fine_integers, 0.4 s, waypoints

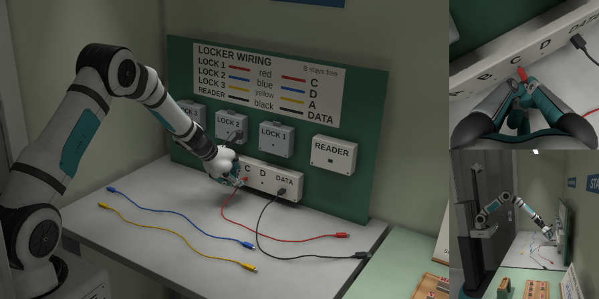R 802 -22 67, 62 -31 -72, -78 -16 -60, 15, tips 0 19 123, -21 6 82, 8 11 149, -10 10 150, 11 13 101. Base. Camera -394 -711 788, 77 48 -41, 53 -85 1
80164,-2184,6658,-19810,18817,-10498,1534,0,1919,12260,-2107,630,8169,846,1061,14895,-972,1042,14995,1139,1312,10061,0,0,0

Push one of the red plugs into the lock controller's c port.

81356,-2232,6764,-19791,18765,-10534,275,0,2634,11102,-1957,641,9185,151,602,14542,-191,462,14638,1783,947,9395,13,-2,0
